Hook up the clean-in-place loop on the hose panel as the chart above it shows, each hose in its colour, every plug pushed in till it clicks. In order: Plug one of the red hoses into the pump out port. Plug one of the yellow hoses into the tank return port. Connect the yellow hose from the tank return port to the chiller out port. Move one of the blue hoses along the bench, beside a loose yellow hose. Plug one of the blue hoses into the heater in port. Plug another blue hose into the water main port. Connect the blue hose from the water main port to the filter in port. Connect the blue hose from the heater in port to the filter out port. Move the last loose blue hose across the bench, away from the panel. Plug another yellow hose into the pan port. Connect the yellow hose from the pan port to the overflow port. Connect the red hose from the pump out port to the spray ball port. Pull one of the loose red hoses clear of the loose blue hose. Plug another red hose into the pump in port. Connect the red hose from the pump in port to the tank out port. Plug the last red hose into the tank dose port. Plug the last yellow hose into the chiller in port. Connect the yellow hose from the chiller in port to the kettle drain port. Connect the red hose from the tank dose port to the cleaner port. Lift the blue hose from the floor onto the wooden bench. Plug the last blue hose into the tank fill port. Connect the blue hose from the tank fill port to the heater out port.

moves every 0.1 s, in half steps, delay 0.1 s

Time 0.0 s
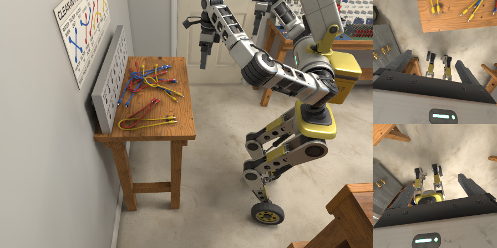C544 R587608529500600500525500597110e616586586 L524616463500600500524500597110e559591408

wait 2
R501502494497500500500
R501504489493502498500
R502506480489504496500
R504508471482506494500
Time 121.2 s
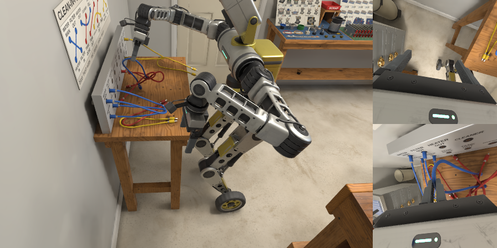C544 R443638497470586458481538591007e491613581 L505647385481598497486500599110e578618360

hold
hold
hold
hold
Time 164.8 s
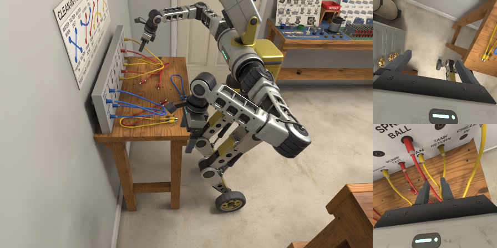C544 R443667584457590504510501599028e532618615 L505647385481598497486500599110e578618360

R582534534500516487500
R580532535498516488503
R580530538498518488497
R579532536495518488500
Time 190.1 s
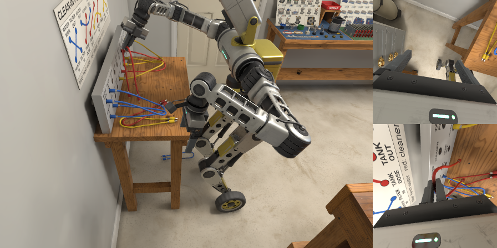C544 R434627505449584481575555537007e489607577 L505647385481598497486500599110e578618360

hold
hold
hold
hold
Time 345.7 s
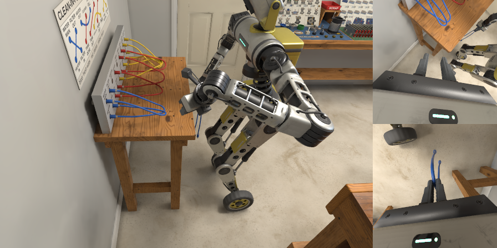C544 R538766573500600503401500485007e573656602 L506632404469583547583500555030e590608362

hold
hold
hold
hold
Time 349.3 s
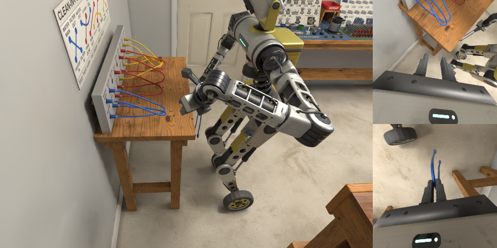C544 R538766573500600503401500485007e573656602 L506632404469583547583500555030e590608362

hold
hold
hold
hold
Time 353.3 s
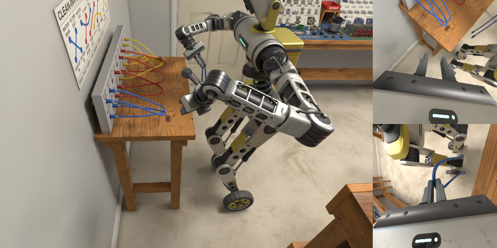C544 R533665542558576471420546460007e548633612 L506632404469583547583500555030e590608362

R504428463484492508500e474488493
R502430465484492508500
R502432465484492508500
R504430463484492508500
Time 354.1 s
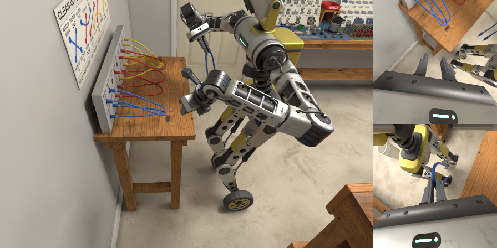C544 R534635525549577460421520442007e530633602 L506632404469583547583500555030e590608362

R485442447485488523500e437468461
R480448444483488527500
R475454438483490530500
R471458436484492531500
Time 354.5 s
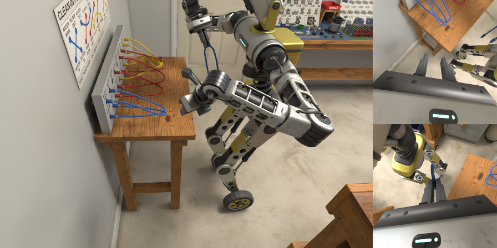C544 R530623513537581455425498434007e516627591 L506632404469583547583500556030e590609362

R469458434484492534500
R467460434484492534500
R467462434484492534500
R465468438484490531500
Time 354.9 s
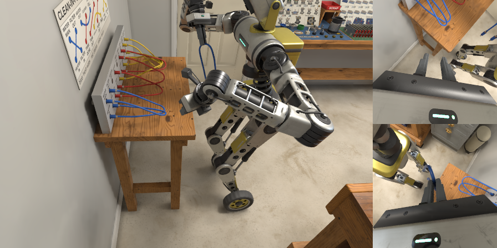C544 R523615499520583448433473431007e506620578 L506632404469583547583500555030e590609362

R462476448486488530500
R459486459487484529500
R456492466489482527500
R454500473489480525500
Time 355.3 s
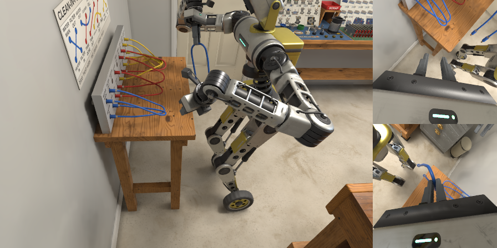C544 R514611489508581442450453427007e503619570 L506632404469583547583500555030e590609362

R454508478489480522500
R454512488491480520500
R455514496492478519500
R455516498491478518500
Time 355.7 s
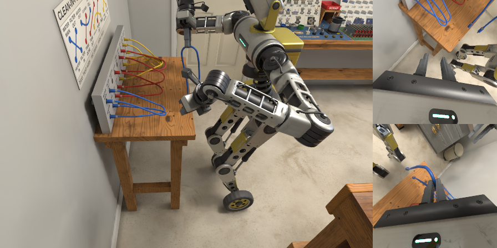C544 R504614486506578438470442424007e503623570 L506632404469583547583500555030e590609362

R453518497491478515500
R461518496493480514500
R468516495493484511500
R482508497495492507500
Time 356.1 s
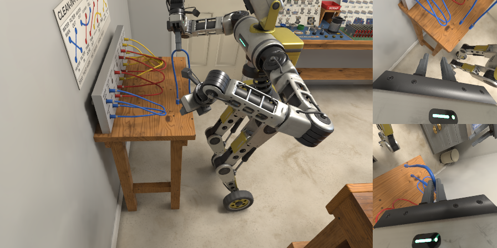C544 R495617485507575435487436424007e505627570 L506632404469583547583500555030e590609362

hold
hold
hold
hold
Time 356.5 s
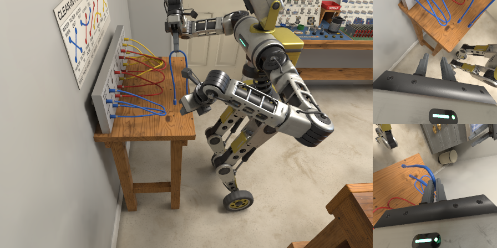C544 R495618485507575434488435425007e505628570 L506632404469583547583500555030e590609362

hold
hold
hold
hold
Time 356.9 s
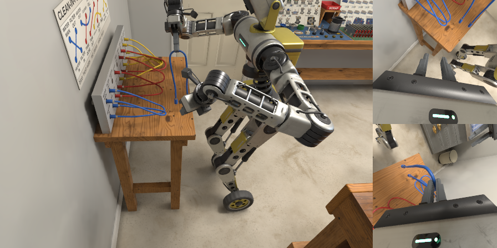C544 R495618485507575434488435425007e505628570 L506632404469583547583500555030e590609362

hold
hold
hold
hold
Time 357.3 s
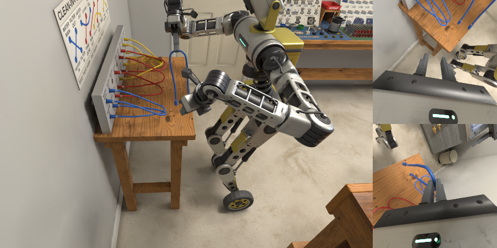C544 R495618485507575434488435425007e505628570 L506632404469583547583500555030e590609362

hold
hold
hold
hold
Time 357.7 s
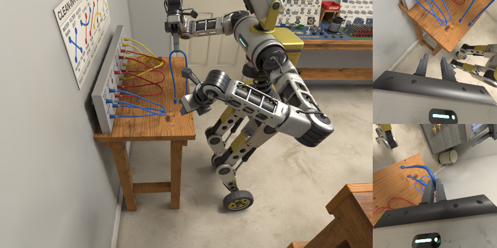C544 R495618485507575434488435425007e505628570 L506632404469583547583500555030e590609362

hold
hold
hold
hold
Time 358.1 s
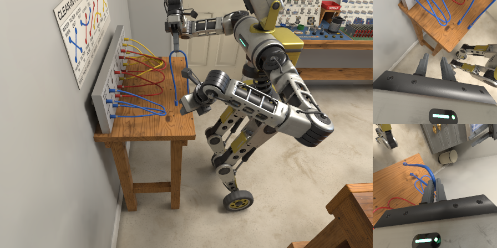C544 R495618485507575434488435425007e505628570 L506632404469583547583500555030e590609362

hold
hold
hold
hold
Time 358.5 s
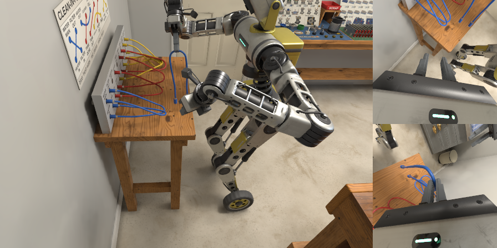C544 R495618485507575434488435425007e505628570 L506632404469583547583500555030e590609362

hold
hold
hold
hold
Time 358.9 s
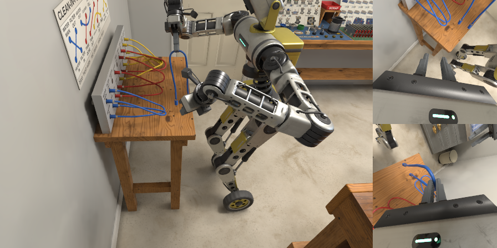C544 R495618485507575434488435425007e505628570 L506632404469583547583500555030e590609362

hold
hold
hold
hold
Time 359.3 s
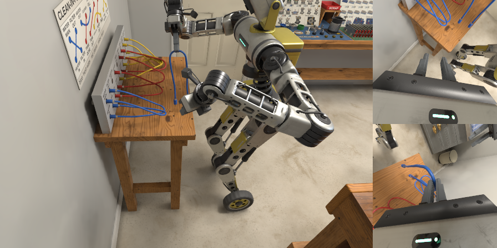C544 R495618485507575434488435425007e505628570 L506632404469583547583500555030e590609362

hold
hold
hold
hold
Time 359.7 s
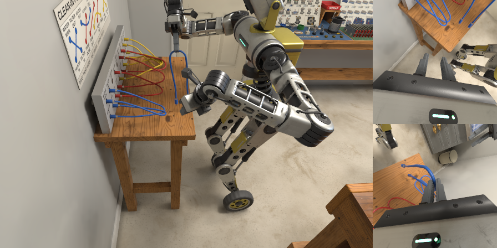C544 R495618485507575434488435425007e505628570 L506632404469583547583500555030e590609362

hold
hold
hold
hold
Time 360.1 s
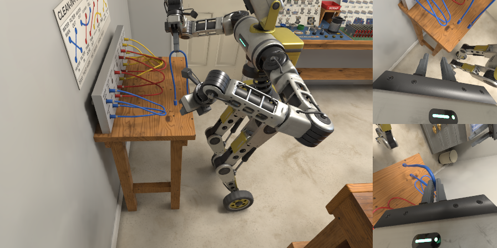C544 R495618485507575434488435425007e505628570 L506632404469583547583500555030e590609362

hold
hold
hold
hold
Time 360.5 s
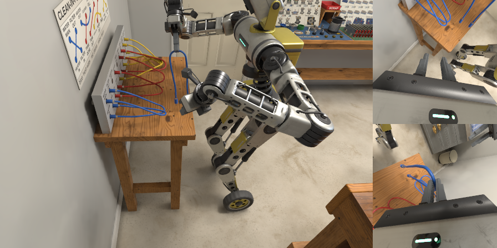C544 R495618485507575434488435425007e505628570 L506632404469583547583500555030e590609362

hold
hold
hold
hold
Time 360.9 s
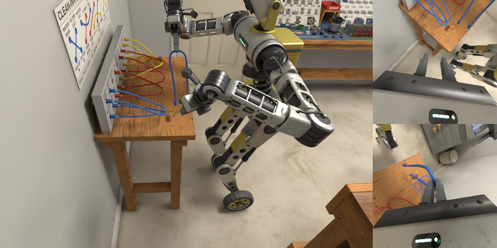C544 R495618485507575434488435425007e505628570 L506632404469583547583500555030e590609362

hold
hold
hold
hold
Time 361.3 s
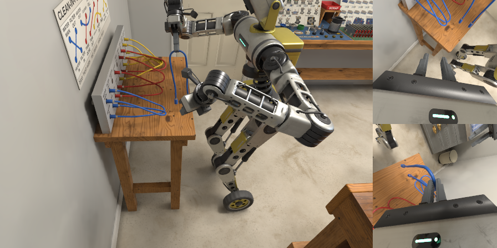C544 R495618485507575434488435425007e505628570 L506632404469583547583500555030e590609362

hold
hold
hold
hold
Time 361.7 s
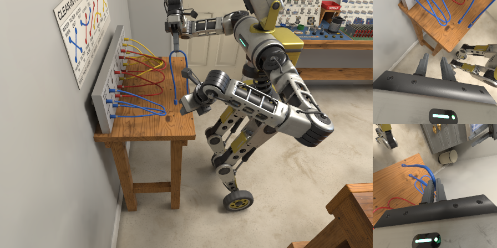C544 R495618485507575434488435425007e505628570 L506632404469583547583500555030e590609362

hold
hold
hold
hold
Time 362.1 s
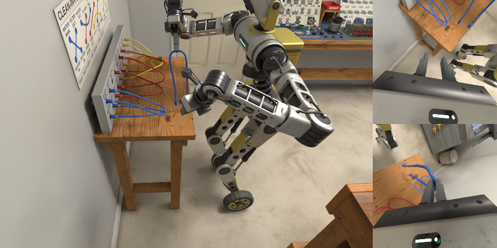C544 R495618485507575434488435425007e505628570 L506632404469583547583500555030e590609362

hold
hold
R493510504501500502500
R487520506501502504500
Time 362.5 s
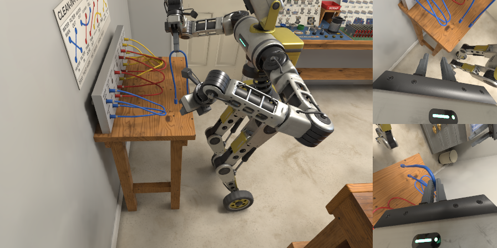C544 R494618485507575434489435425007e505628570 L506632404469583547583500555030e590609362

R484524508501504504500
R482524510501504504500
R482524510501504504500
R482524512501504504500
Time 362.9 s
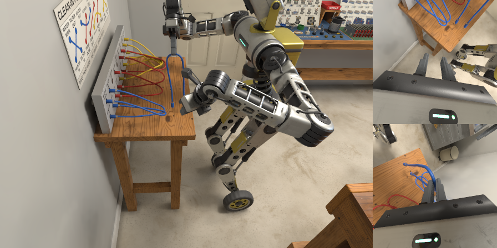C544 R490624487503576435489436424007e507631573 L506632404469583547583500555030e590609362

R482528520501504504500
R484530528503504503500
R493530539504502502500
R500528547507500502500
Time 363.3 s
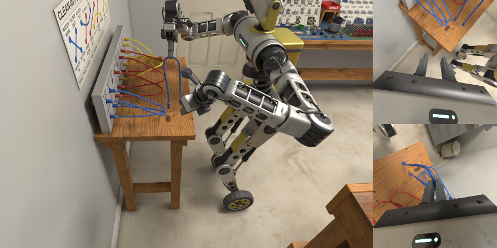C544 R487630493499577436488437424007e511634579 L506632404469583547583500555030e590609362

R503524551507500499500
R505522553507500499500
R503524554507500499500
R503528554507500499500
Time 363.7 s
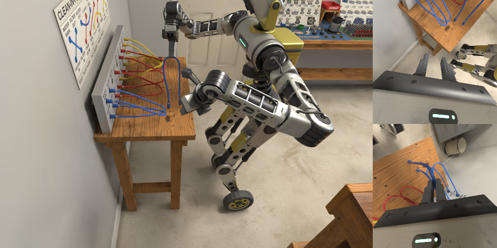C544 R488635504499580440489441420007e517634588 L506632404469583547583500555030e590609362

R502530553508500501500
R502530553508500501500
R499528552509500498500
R498528554509500498500
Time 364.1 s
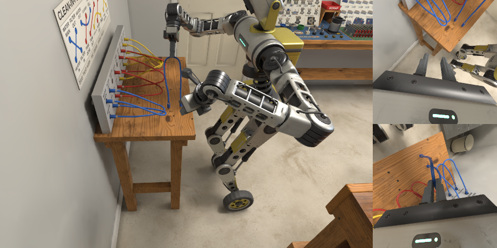C544 R489641516499583445489445417007e524634596 L506632404469583547583500555030e590609362

R500530554508500501500
R502532553508500501500
R503534551508500501500
R504538549508500501500
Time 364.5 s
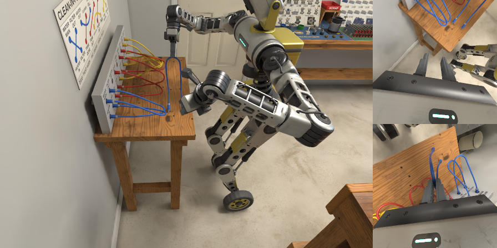C544 R489648527499587450489450414007e532633603 L506632404469583547583500555030e590609362

R503540544508500501500
R502540540507500499500
R503540542507500499500
R504540543508500501500
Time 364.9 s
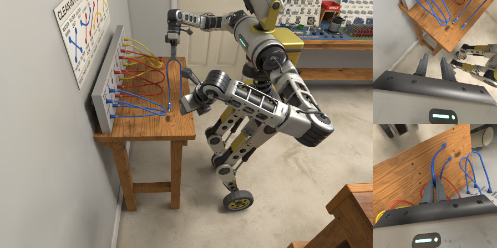C544 R490657537499589455489455411007e540631609 L506632404469583547583500555030e590609362

R504544543508500501500
R503548539508500501500
R502548534508500501500
R501548530508500501500
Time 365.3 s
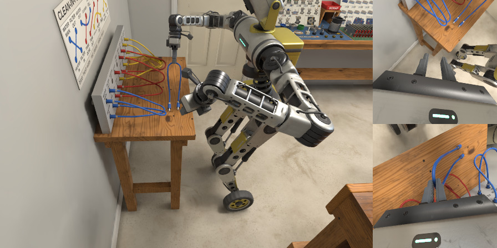C544 R491667545498592461489461409007e546629613 L506632404469583547583500555030e590609362

R503550529508500501500
R503552529508500501500
R502550527508500501500
R501546523507500499500
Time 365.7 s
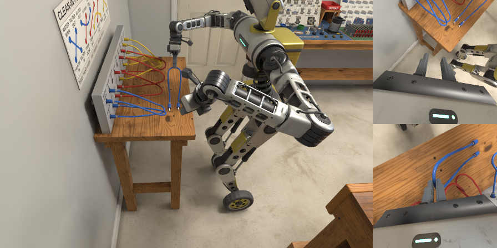C544 R491678551498594466489466407007e549628614 L506632404469583547583500555030e590609362

R500544518507500499500
R502544512506500501500
R499542508507500502500
R499540508507500502500
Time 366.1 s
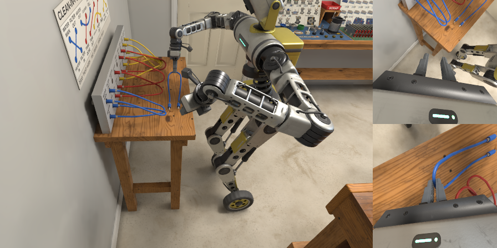C544 R491688554498596471489471405007e550630614 L506632404469583547583500555030e590609362

R499538508506500501500
R500538510506500501500
R502538509506500501500
R499536506506500501500
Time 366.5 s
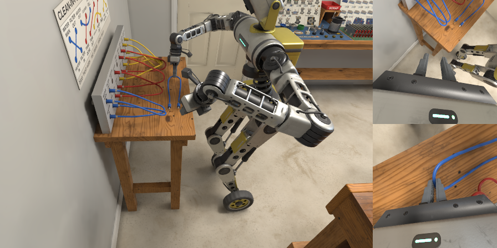C544 R491696556497597475490475404008e550633613 L506632404469583547583500555030e590609362

R498522504
hold
R500500500
hold
R500500500500500500523
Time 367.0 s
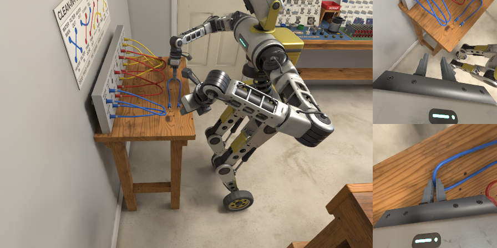C544 R491699557497597476490476403008e550635612 L506632404469583547583500555030e590609362

hold
hold
hold
R500496500
R500472503500504497500
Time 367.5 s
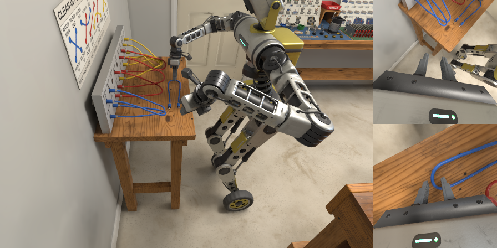C544 R491699557497597476490476403031e550634612 L506632404469583547583500555030e590609362

R500448500502510496500
R498444473502526490500
R496454441503544482500
R495468424502554477500
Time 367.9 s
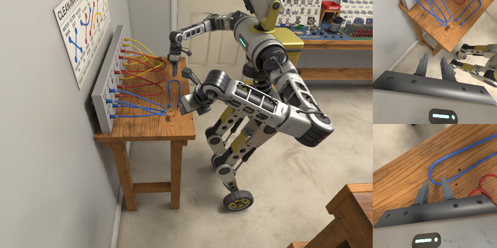C544 R491689553499597478475478406031e545636610 L506632404469583547583500555030e590609362

R495478419502556477500
R496486420499556477500
R495488419495558478500
R494490417492558478500
